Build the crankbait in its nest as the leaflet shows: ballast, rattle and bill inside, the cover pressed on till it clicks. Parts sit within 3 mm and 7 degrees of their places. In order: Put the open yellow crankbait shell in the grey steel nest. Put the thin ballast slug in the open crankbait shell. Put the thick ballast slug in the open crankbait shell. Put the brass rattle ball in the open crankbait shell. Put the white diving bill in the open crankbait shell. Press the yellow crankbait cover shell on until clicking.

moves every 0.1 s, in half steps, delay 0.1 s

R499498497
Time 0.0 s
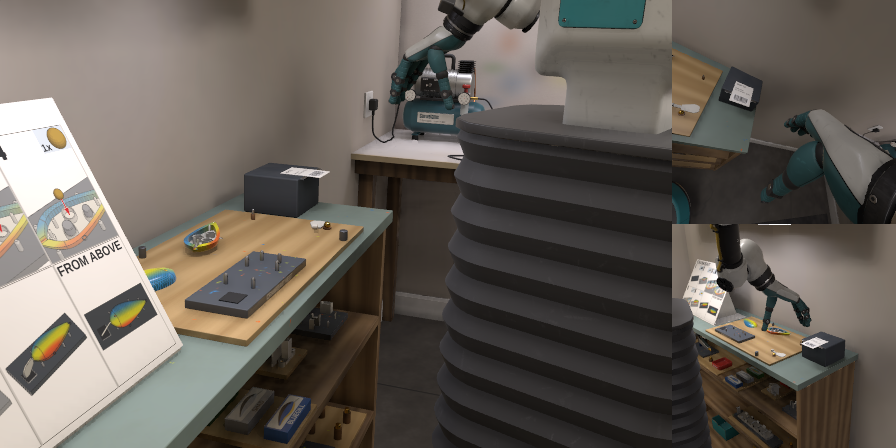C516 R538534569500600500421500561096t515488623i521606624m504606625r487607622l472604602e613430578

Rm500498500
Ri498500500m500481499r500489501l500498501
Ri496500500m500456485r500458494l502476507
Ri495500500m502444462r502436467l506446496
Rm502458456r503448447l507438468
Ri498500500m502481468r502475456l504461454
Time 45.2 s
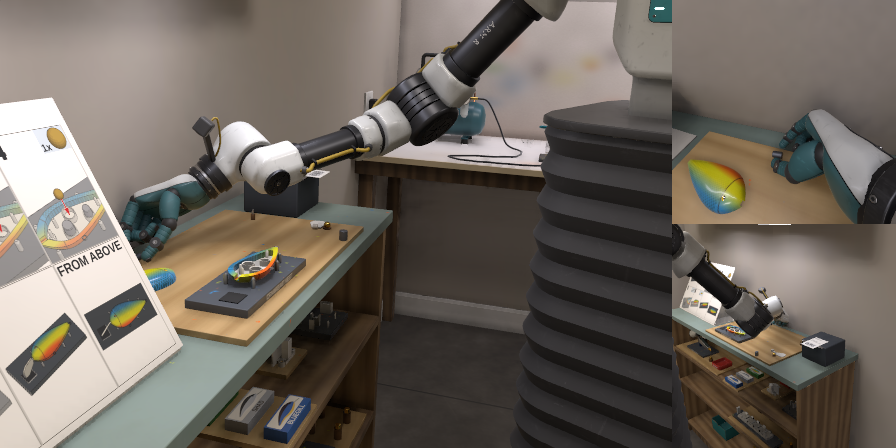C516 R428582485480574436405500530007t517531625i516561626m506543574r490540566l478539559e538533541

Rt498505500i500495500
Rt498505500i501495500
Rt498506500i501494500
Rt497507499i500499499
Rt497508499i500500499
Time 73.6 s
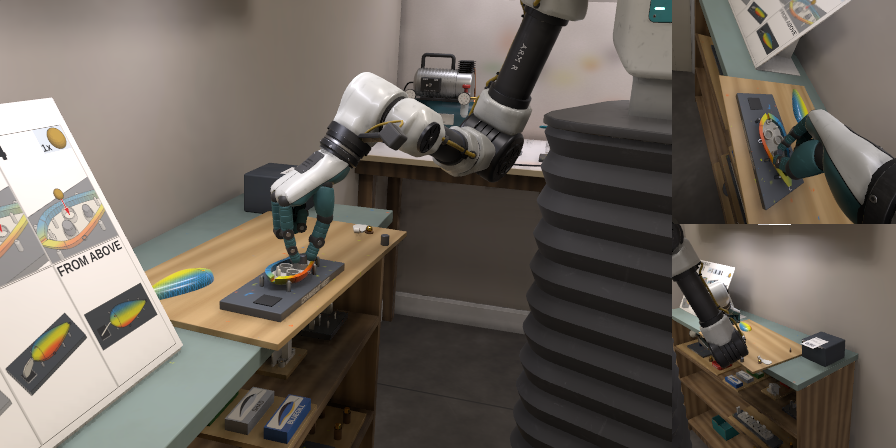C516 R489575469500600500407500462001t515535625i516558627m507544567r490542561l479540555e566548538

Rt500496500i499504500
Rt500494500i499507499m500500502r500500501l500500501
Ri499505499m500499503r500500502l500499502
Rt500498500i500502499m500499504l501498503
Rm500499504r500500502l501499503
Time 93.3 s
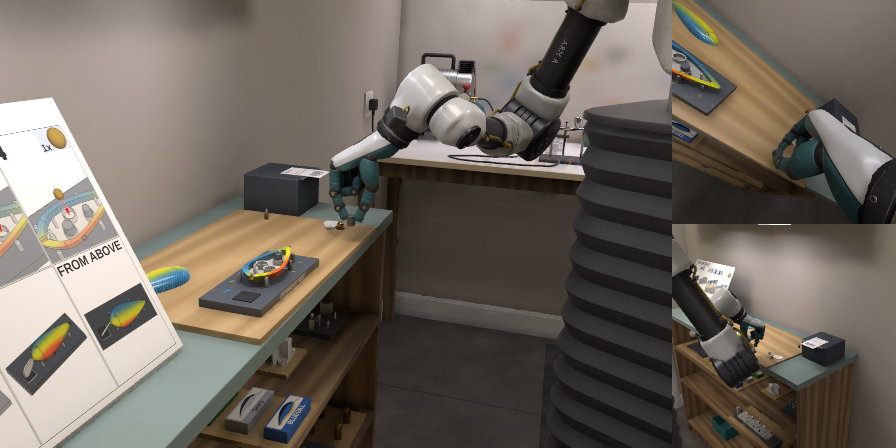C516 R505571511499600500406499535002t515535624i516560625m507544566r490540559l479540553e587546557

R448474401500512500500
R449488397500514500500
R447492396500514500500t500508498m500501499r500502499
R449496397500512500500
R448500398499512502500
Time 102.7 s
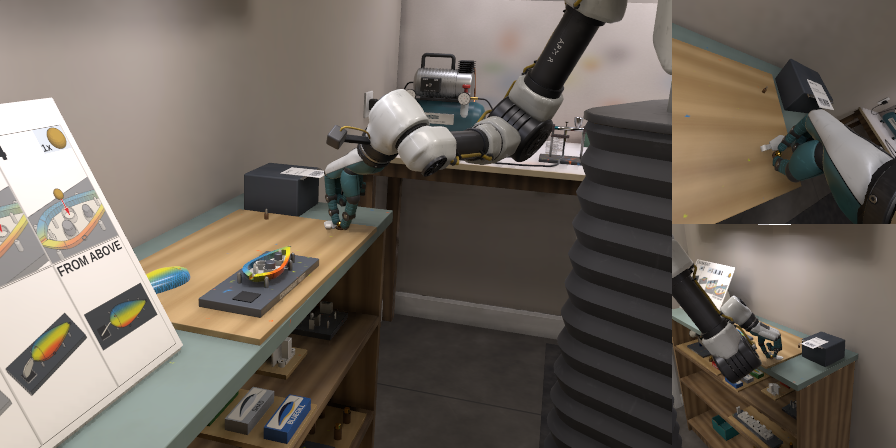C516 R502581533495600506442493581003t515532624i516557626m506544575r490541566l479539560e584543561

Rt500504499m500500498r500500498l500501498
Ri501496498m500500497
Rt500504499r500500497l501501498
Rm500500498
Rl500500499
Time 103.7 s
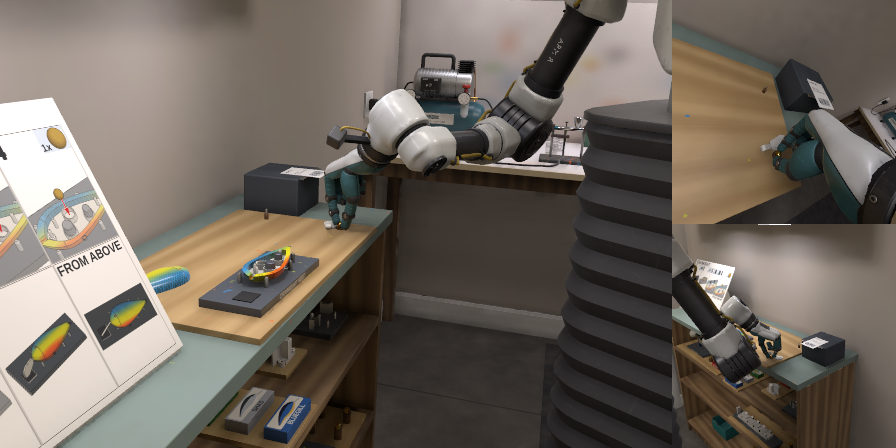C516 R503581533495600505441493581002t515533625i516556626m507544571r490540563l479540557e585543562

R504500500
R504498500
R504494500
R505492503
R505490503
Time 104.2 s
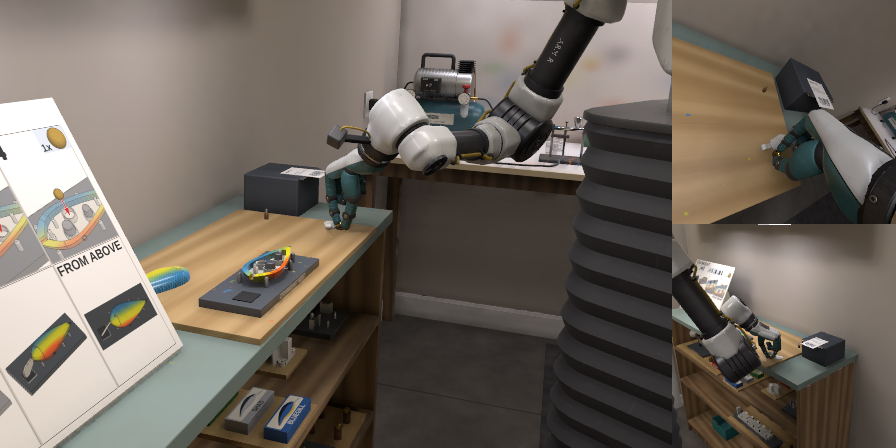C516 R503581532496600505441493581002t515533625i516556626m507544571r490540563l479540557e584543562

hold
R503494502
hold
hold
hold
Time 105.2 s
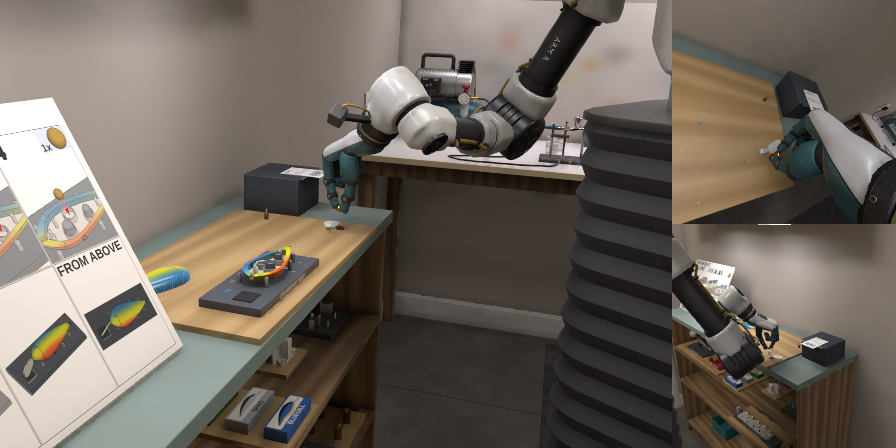C516 R501572528496600504436494577002t515533625i516556626m507544571r490540563l479540557e581542561

R458476400498456499500
R458488397498452499500
R457494399498452499500
R457498399498452499500
R457500399498452499500
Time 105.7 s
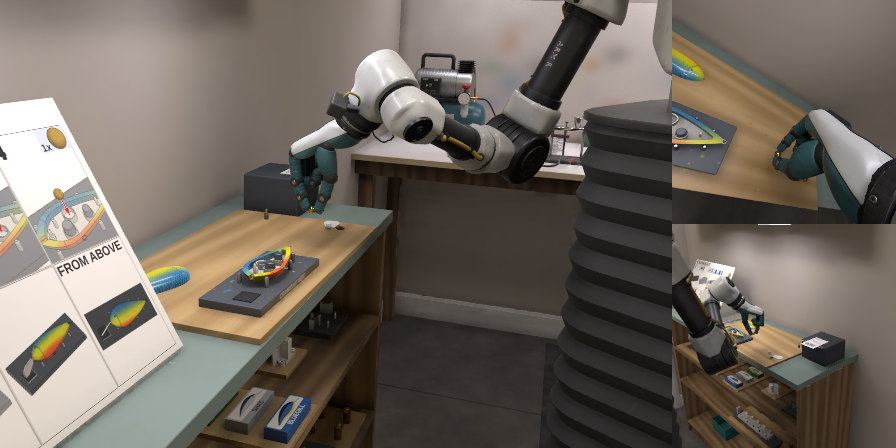C516 R488567500497600502410497543002t515533625i516556626m507544571r490540563l479540557e576548533

R457502399498452499500
R458502397497450498500
R460506401497452498500
R463512407498456499500
R474524429498464499500
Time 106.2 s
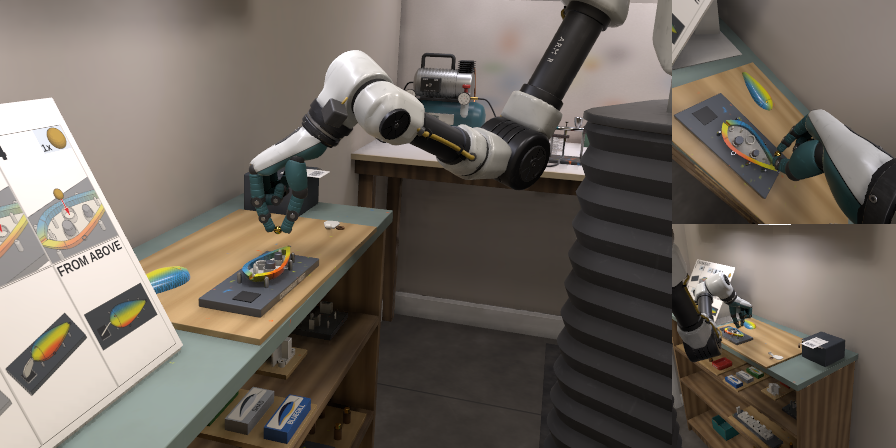C516 R477569475499600500400499504002t515533625i516556626m507544571r490540563l479540557e570546515

R483530453498474499500
R494524478
R501510494499496502500
hold
hold
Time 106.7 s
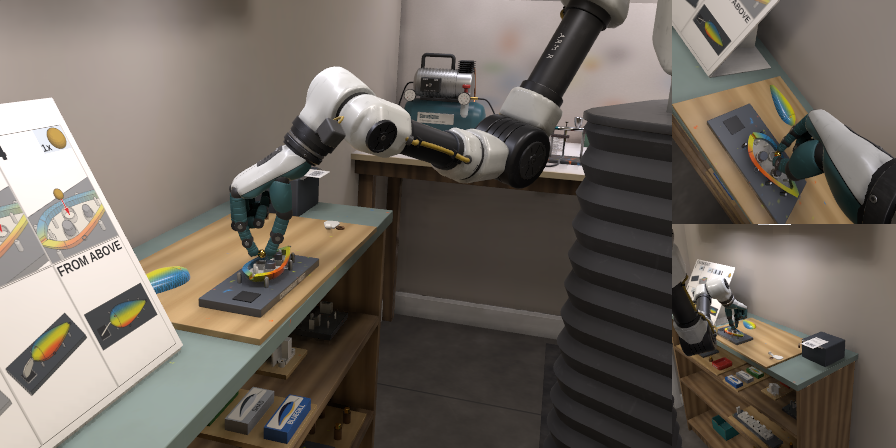C516 R475573468500600500400500492002t515533625i516556625m507544571r490540563l479540557e569544511

hold
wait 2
R503504502
R503508499
hold
hold
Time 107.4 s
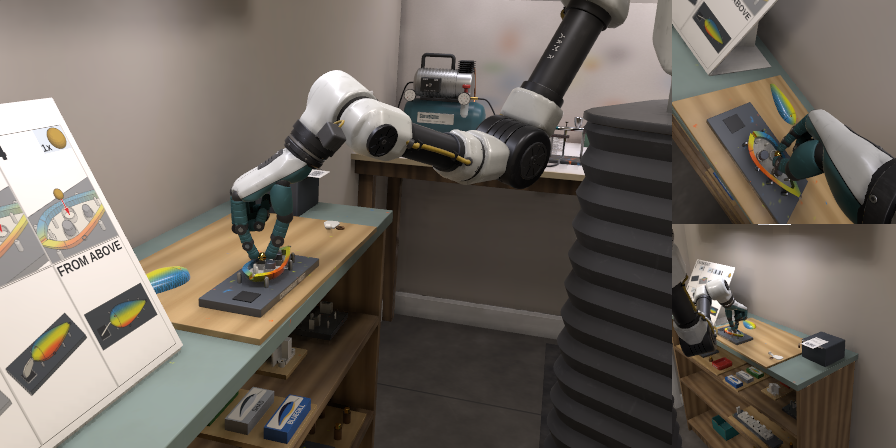C516 R475575468500600500400500492002t515533625i516556625m506544571r490540563l479540557e569545512

hold
Rt500503499i500497500
Rt500501500i500499500
Rt500499500i500501500
Rt500495500i499508500m500500501r500500501l500500501
Rt500497500m500500502r500500502l500500502
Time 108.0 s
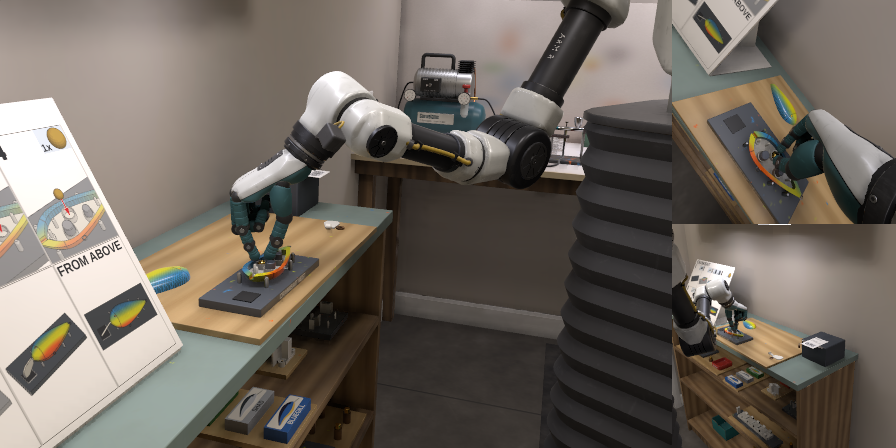C516 R475575468500600499400499492000t515534625i516554625m506544571r490540563l479540557e569545511

hold
Rm500500502r500500502
Rr500500502l500499501
hold
hold
R504476500
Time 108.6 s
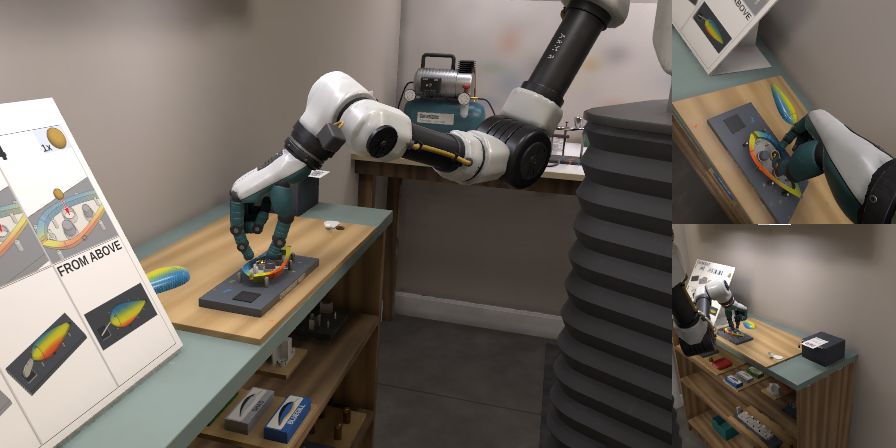C516 R475575468500600499400500492007t515531625i515562626m507544574r490540566l478539559e569545511

R507456508503502499500
R519456543506504501500
R534474582509506501500
R544490608512508500500
R544494615514510499500
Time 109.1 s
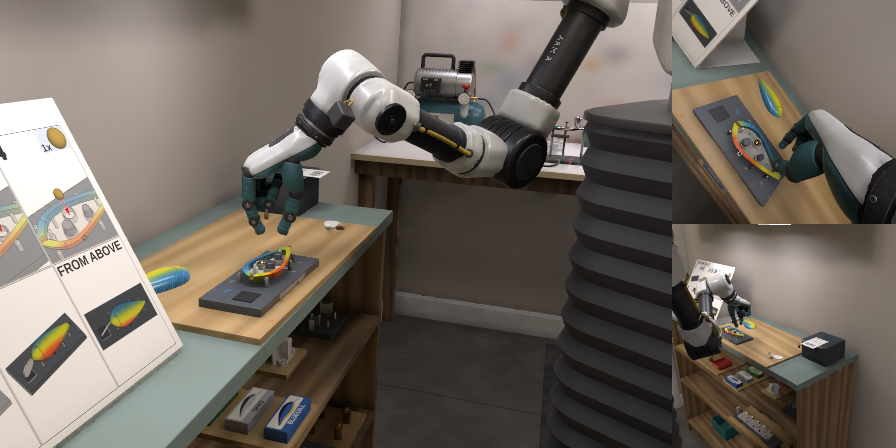C516 R479568479499600504400499495007t515531625i515562626m507544574r490540566l478539559e569546517

R546498616514510499500
R545500614514510499500
R547500615514510499500
R548500617514510499500
R547510615514508499500
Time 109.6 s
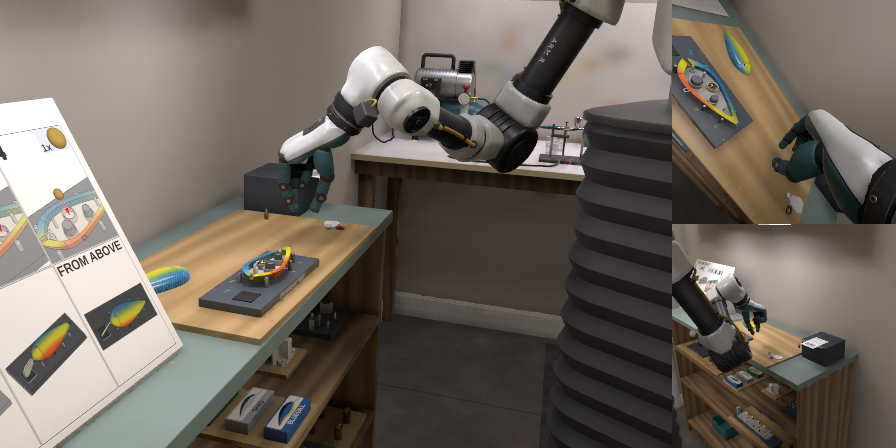C516 R490568511500599517400499504007t515531625i515562626m507544574r490540566l478539559e575542555

R541522605513508498500
R530534580510506499500
R519536550
R510524522503502499500
hold
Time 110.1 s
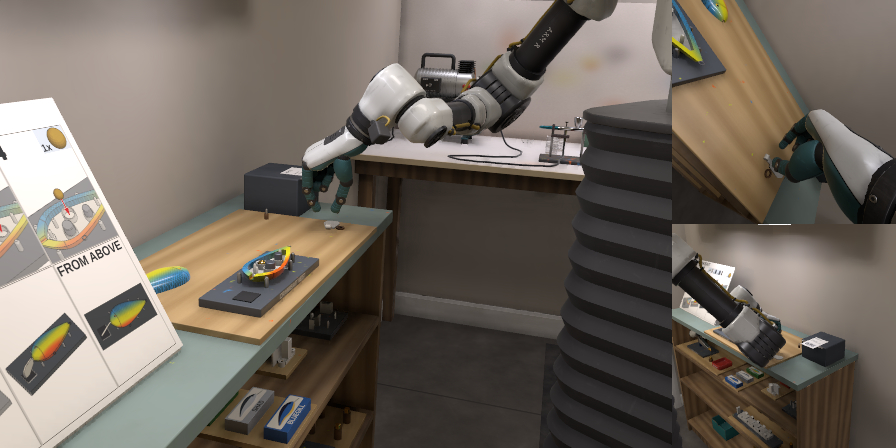C516 R496575528502597523400500508007t515531625i515562626m507544574r490540566l478539559e578532575

R504498505
R504498505
hold
hold
R507510500t500499500i500501500
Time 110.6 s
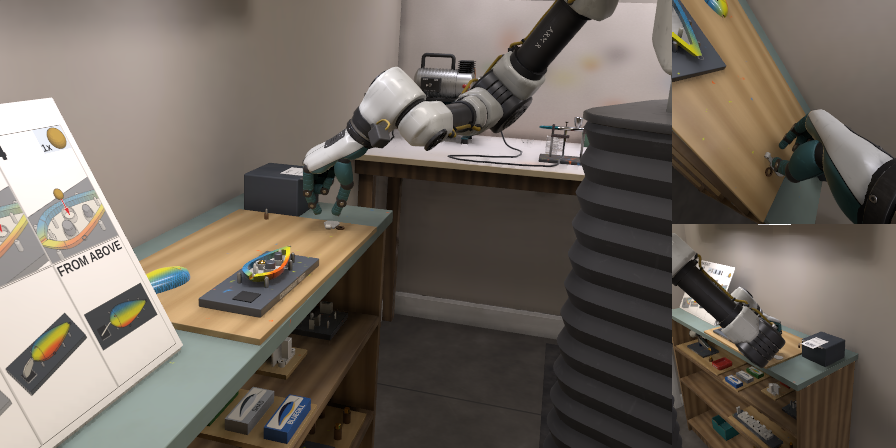C516 R496575528502597524400500508007t515531625i515562626m507544574r490540566l478539559e578532575

R509524496
R509532496
R505528499
R503518502
hold
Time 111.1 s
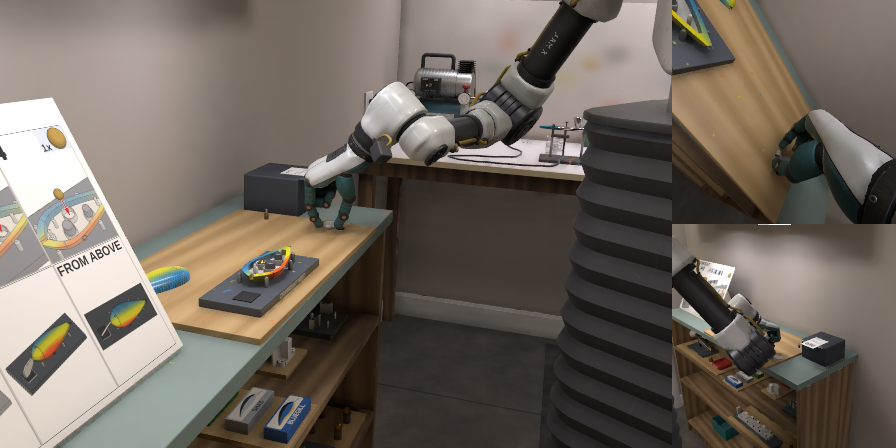C516 R497582527502597524400500508009t515530625i516563626m507544574r490540566l478539559e582537570

hold
hold
hold
hold
R502496504
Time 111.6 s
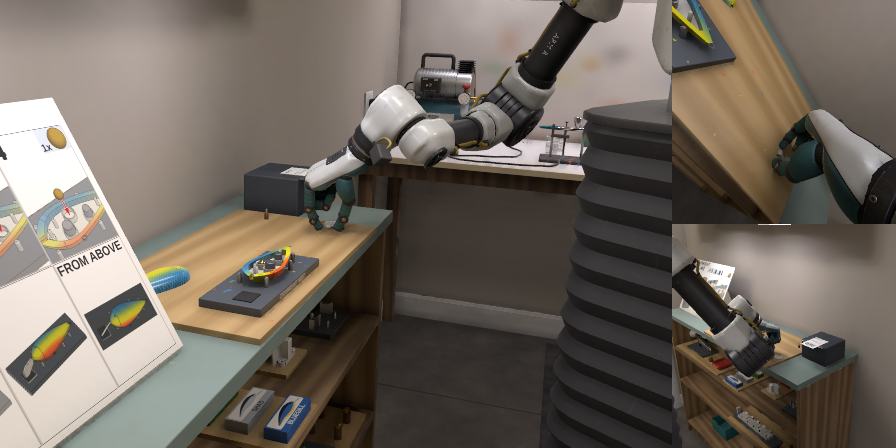C516 R497582527502597524400500508008t515530625i516563626m507544574r490540566l478539559e582537570

hold
R502498504
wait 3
Rt500506500i501494500
hold
Ri500494500
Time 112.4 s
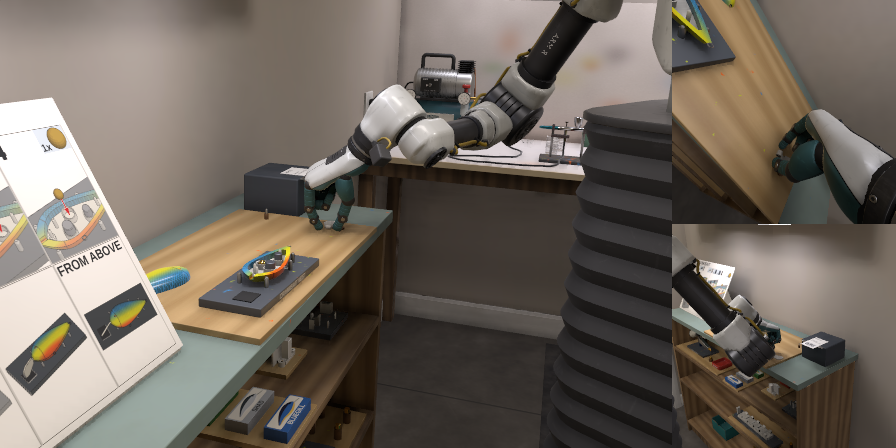C516 R497582527502597524400500508003t515534625i516559626m507544574r490540566l478539559e582537570

Rt499505500i500494500
Rt499505500i500494500
Rt500501499i501496499
Rt501506497i501494497m500499499r500500499l501500499
Rt502507497i501494497m500500497r500500497l501500497
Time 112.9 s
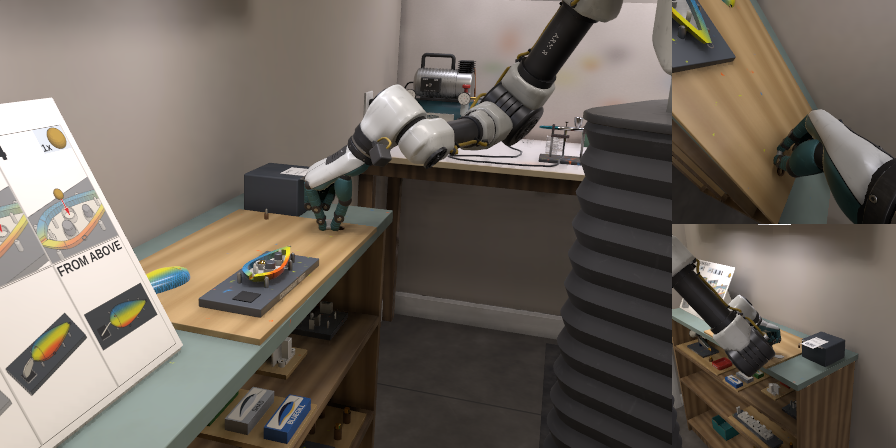C516 R497582527502597524400500508000t514534625i517552626m507544574r490540566l479539559e582537570

Ri501497498
Rm500500497r500500497
Ri500498499m500500497r500500497l500501498
hold
Rm500500497r500501497l500501498
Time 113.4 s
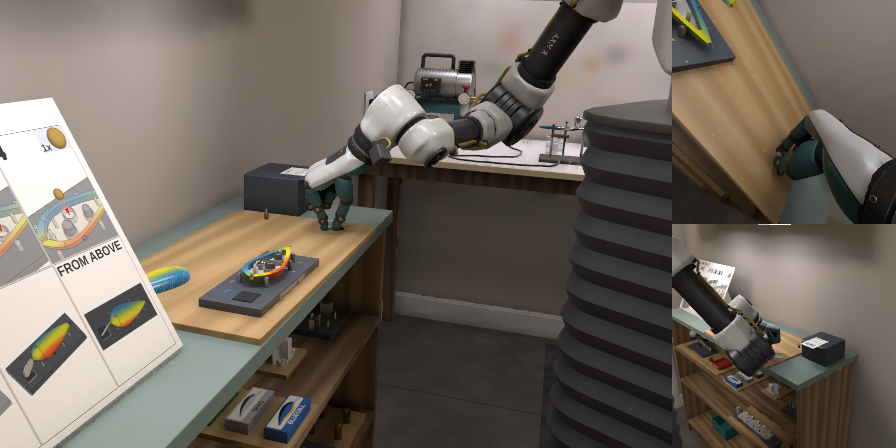C516 R497582527502597524400500508000t515534625i517552626m507544569r490540561l479540555e582537570

R503494502
R503482502
R503464502
R503446502
R504436505
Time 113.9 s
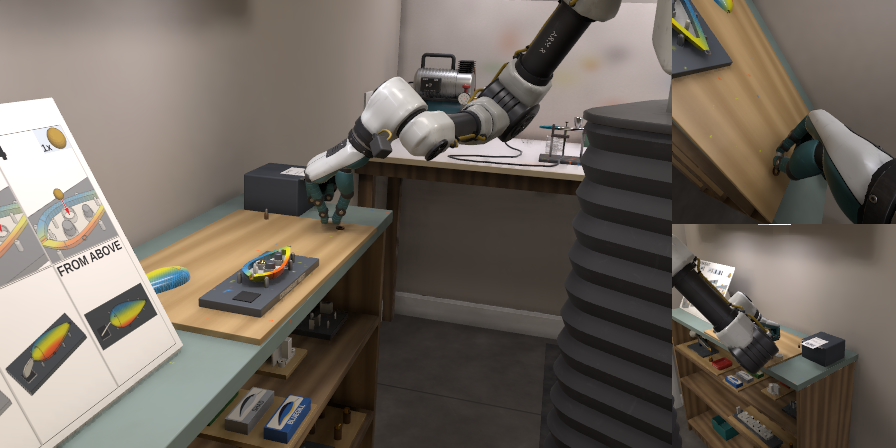C516 R497576527502597524400500508000t515534625i517552626m507544567r490541560l479540554e579534573

R503440506502502501500
R503452506
R502470504
hold
hold
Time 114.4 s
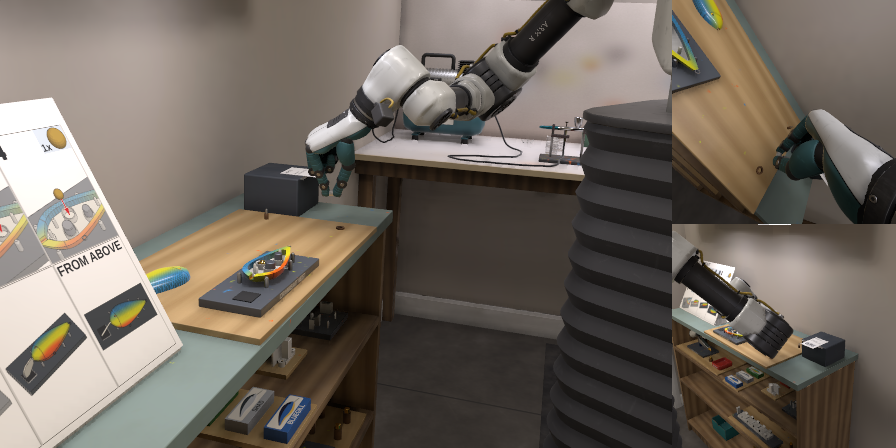C516 R497567527502597524400500509000t515534625i517552626m507544567r490541560l479540554e573527578

hold
Rt503509498i500499499m500500499l500501499 B500500501
B499497507
B498491518
R502498508 B497484532
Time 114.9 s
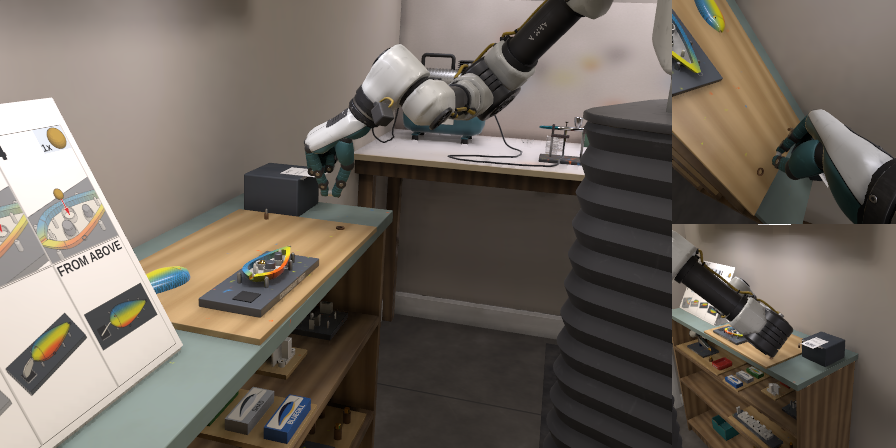C516 R496566524501597525400499507000t517534625i517552626m507544566r490541559l478541553e570527578

B496478545
B495472555
R502496508 B494468565
B494465571
B494463576
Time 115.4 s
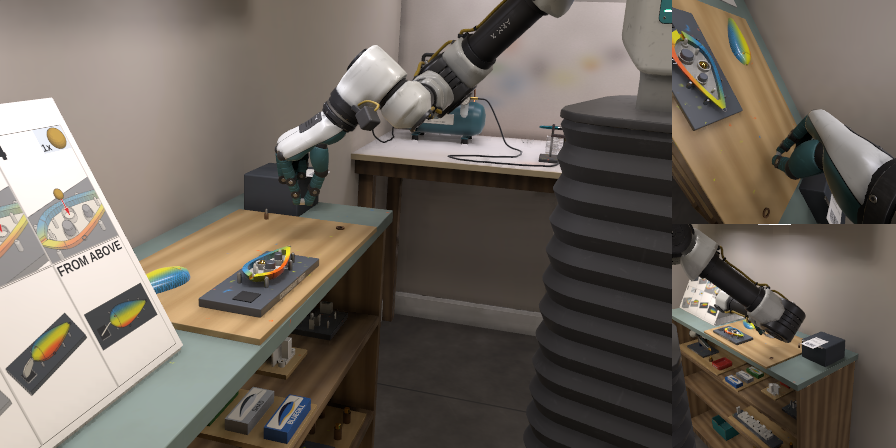C516 R483567507496597524401500486000t517534625i517552626m507544566r490541559l478541553e545526575

B494462577
B494463575
B495466570
B495469564
B495473555
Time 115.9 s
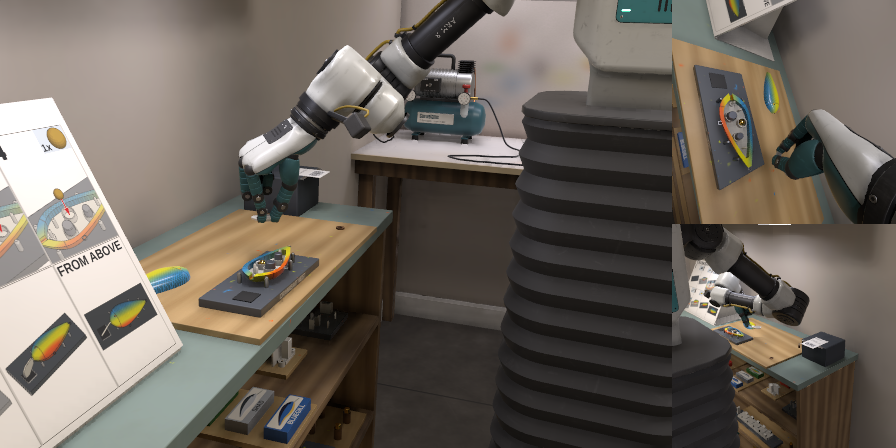C516 R474567481490597522408500460000t517534625i517552626m507544566r490541559l478541553e516526562

R504496505t500509498i500499499 B496477546
B497484533
B498491519
R502496504
hold
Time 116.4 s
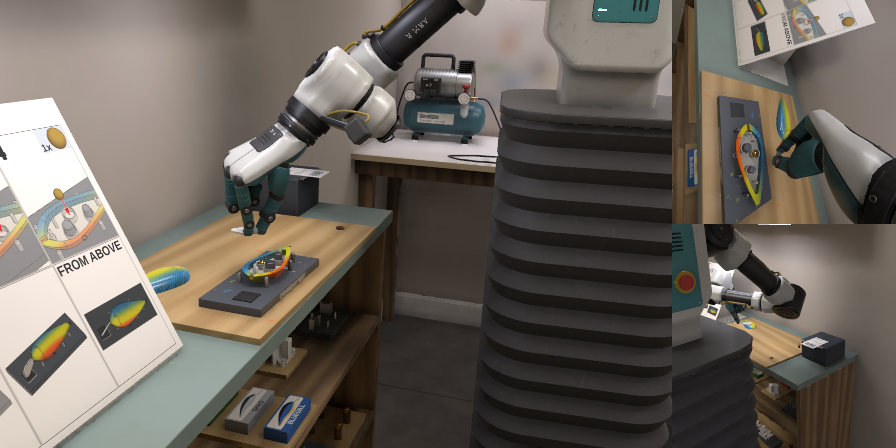C516 R472567470487597521413500450000t516534625i516552626m507544566r490541559l478541553e505527555

hold
R501498503
hold
hold
hold
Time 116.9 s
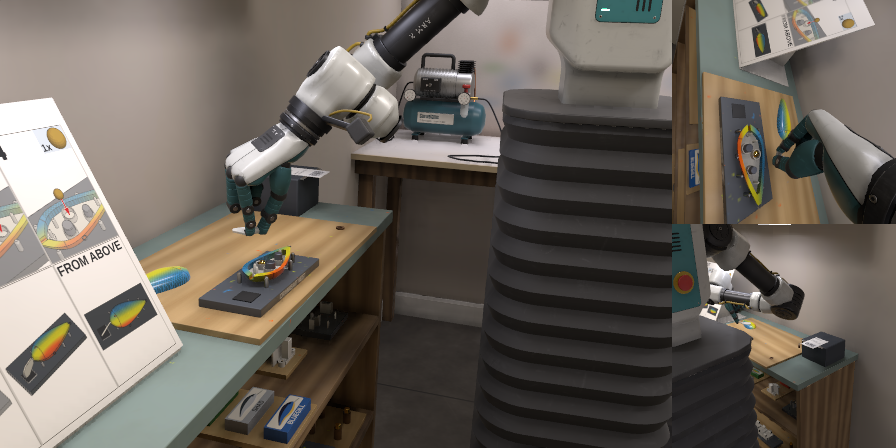C516 R472567470488597521413500450000t516534625i516552626m507544566r490541559l478541553e506528555

hold
hold
R505496499506482494500
R508496491510462490500
R509496484514452487500
R509496484514452487500
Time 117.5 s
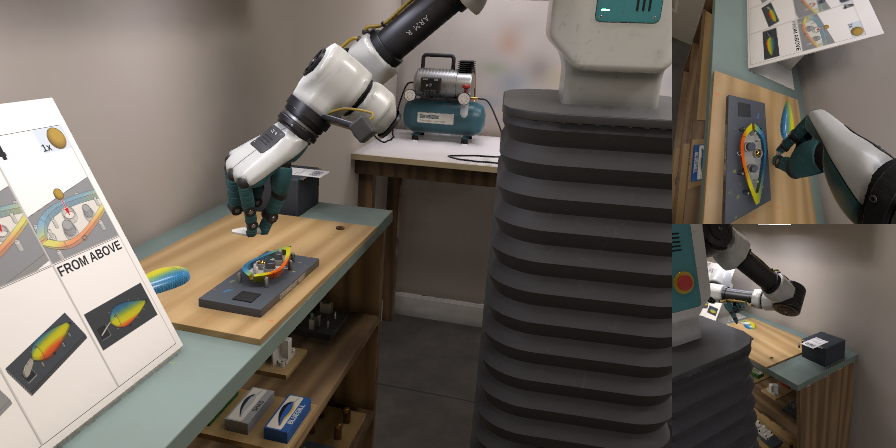C516 R473567468488596524423506437000t516534625i516552626m507544566r490541559l478541553e501522555

R510496483516452488500
R510496483518452489500
R513498482518452492500
R514498483517450494500
R514500483519450495500
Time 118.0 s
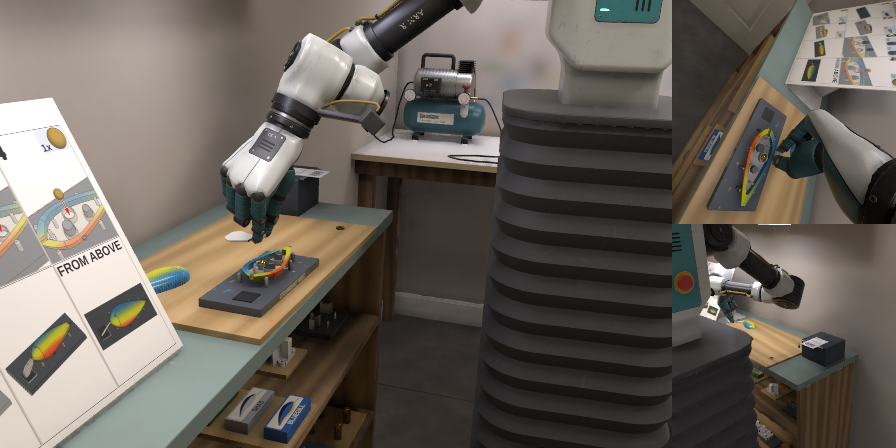C516 R475567463486593533452522415000t516534625i516552626m507544566r490541559l478541553e500522551

R512500484518452497500
R513500482520452498500
R513500482521452500500
R514502483521450503500
R514504483519452507500
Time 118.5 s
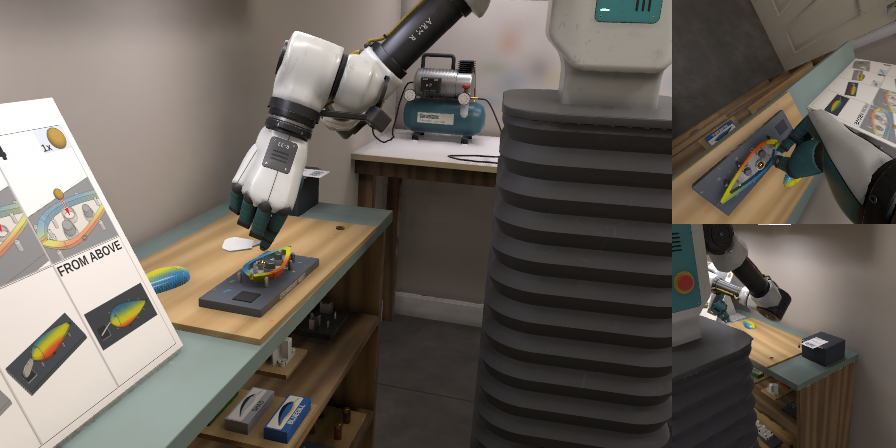C516 R478567458471587540494540409000t516535625i516552626m507544566r490541559l478541553e509535536

R513504485518452508500
R513502485518452508500
R513504485517452510500
R516504484517452510500
R516506484518450513500
